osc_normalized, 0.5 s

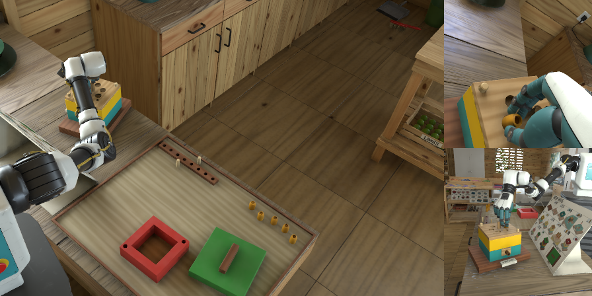R 565 -528 168, 0 0 -100, 98 -17 0, 14, tips 15 30 125, 24 59 125, 7 60 125, -10 43 56, -22 42 51. Base. Camera -721 -65 1288, 51 -46 -72, -59 -80 10

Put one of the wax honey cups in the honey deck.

[0.000, 0.000, 0.000, 0.000, 0.000, 0.000, 0.52, -0.006, -0.104, 0.019, 0.010, 0.054, 0.009, 0.002, 0.065, 0.018, 0.000, 0.000, 0.000, 0.000, 0.000, 0.000, 0.000, 0.000, 0.000]
